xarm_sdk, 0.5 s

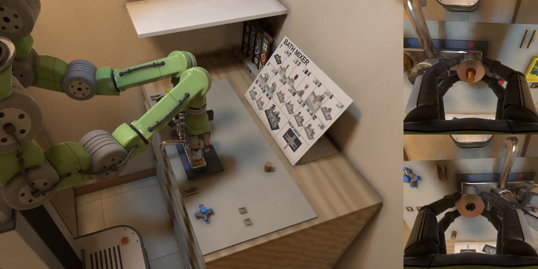R 486 -22 127, 0 0 -100, 0 100 0, 31, tips 19 -24 146, 18 24 146, -18 24 146, -18 -25 146. L 488 129 90, 0 0 -100, -1 100 0, 40, tips 19 28 146, 18 -28 146, -18 -27 146, -18 27 146. Base. Camera 280 -682 896, 22 66 -72, 95 -32 0
right.set_servo_cartesian([486.3, -22.0, 127.3, -179.9, -0.3, 179.8])
right.set_gripper_position(212)
right.move_thumb(19.0, -23.7, 145.7)
right.move_index(18.4, 23.7, 145.7)
right.move_middle(-18.4, 24.3, 145.7)
right.move_ring(-18.4, -24.7, 145.5)
left.set_servo_cartesian([488.1, 128.7, 89.6, 179.9, -0.1, -179.6])
left.set_gripper_position(269)
left.move_thumb(19.2, 28.2, 145.7)
left.move_index(18.4, -27.8, 145.8)
left.move_middle(-18.4, -26.9, 145.7)
left.move_ring(-18.4, 27.3, 145.8)
base.move(0.0, 0.0, 0.0)

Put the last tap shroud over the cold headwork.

right.set_servo_cartesian([486.5, -21.4, 90.7, -180.0, -0.1, 179.8])
right.set_gripper_position(111)
right.move_thumb(17.7, -10.6, 141.9)
right.move_index(19.4, 3.7, 138.7)
right.move_middle(-17.4, 4.2, 139.5)
right.move_ring(-17.4, -3.8, 138.5)
left.set_servo_cartesian([488.6, 128.7, 132.0, 179.9, -0.1, -179.6])
left.set_gripper_position(375)
left.move_thumb(18.2, 35.3, 146.7)
left.move_index(18.4, -36.8, 146.9)
left.move_middle(-18.4, -35.7, 146.8)
left.move_ring(-18.4, 35.1, 146.9)
base.move(0.0, 0.1, 0.0)
